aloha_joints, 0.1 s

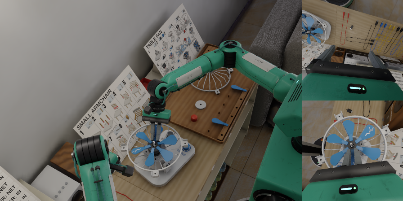R joints 81 31 -83 95 -73 67 -47, 579 -6 198, -15 56 -82, 97 25 0, 11. L joints 105 56 -75 101 105 -115 49, 537 335 428, 0 0 -100, 0 100 0, 110. Torso joints 608. Base. Camera 140 598 1322, 37 -53 -76, -87 -47 -10
[1.838, 0.981, -1.306, 1.756, 1.827, -2.012, 0.854, 1.00, 1.409, 0.548, -1.443, 1.654, -1.277, 1.175, -0.812, 0.10, 0.608, 0.000, 0.000, 0.000]

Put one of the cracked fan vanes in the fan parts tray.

[1.838, 0.981, -1.306, 1.756, 1.827, -2.012, 0.854, 1.00, 1.416, 0.549, -1.439, 1.655, -1.272, 1.181, -0.809, 0.07, 0.608, 0.000, 0.000, 0.000]
